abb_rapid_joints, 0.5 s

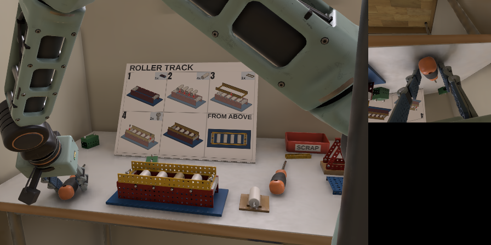R joints -74 45 -25 99 -55 29 -68, 520 399 25, 71 -8 -70, 11 99 -1, 45. Torso joints 256. Base. Camera -208 274 347, 95 -19 -26, -21 -98 -3
MoveAbsJ [-73.6,45.1,-24.7,98.9,-54.5,28.9,-68.5], vmax, fine, tool0;
g_MoveTo 45.1;
Set_torso [255.5];
Set_base [0.0,0.0,0.0];

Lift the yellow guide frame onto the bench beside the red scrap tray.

MoveAbsJ [-74.8,42.2,-24.2,100.3,-54.1,31.0,-69.2], vmax, fine, tool0;
Set_base [0.1,-0.1,0.0];
